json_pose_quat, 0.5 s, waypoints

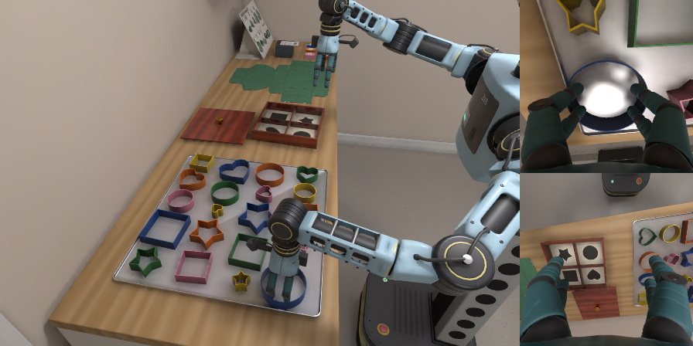R 540 -180 1161, 0 0 -100, 0 100 0, 112, tips 19 -66 131, 19 66 131, -19 66 131, -19 -66 131. L 501 439 883, 0 0 -100, 0 -100 0, 63, tips 19 40 132, 19 -39 132, -19 -38 132, -19 39 132. Base. Camera 410 885 1589, 25 -74 -63, -95 -32 0
{"right": {"position": [0.540, -0.180, 1.161], "rotation": [0.000, 0.000, -1.000, 0.001], "gripper": 0.112, "thumb": [0.019, -0.066, 0.131], "index": [0.019, 0.066, 0.131], "middle": [-0.019, 0.066, 0.131], "ring": [-0.019, -0.066, 0.131]}, "left": {"position": [0.501, 0.439, 0.883], "rotation": [0.000, -1.000, -0.001, 0.000], "gripper": 0.063, "thumb": [0.019, 0.040, 0.132], "index": [0.019, -0.039, 0.132], "middle": [-0.019, -0.038, 0.132], "ring": [-0.019, 0.039, 0.132]}, "base": [0.000, 0.000, 0.000]}

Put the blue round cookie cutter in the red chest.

{"right": {"position": [0.540, -0.179, 1.161]}, "left": {"position": [0.501, 0.439, 0.882], "rotation": [-0.002, -1.000, 0.000, 0.002], "gripper": 0.112, "thumb": [0.021, 0.073, 0.124], "index": [0.019, -0.085, 0.116], "middle": [-0.019, -0.085, 0.116], "ring": [-0.019, 0.081, 0.120]}}
